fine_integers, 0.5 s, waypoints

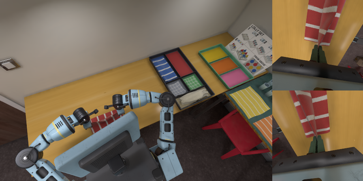R 488 -118 907, 0 0 -100, 100 0 0, 3. L 487 115 907, 0 -1 -100, -100 0 0, 3. Base. Camera 128 -49 1943, 41 -22 -89, -41 -91 4
48797,-11813,90657,22201,22211,73,261,48748,11532,90688,22173,-22237,118,261,0,0,0

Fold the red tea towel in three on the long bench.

50743,-12000,88712,23429,23418,-3030,0,50872,11195,88820,20821,-20867,-2730,0,-4,1,0
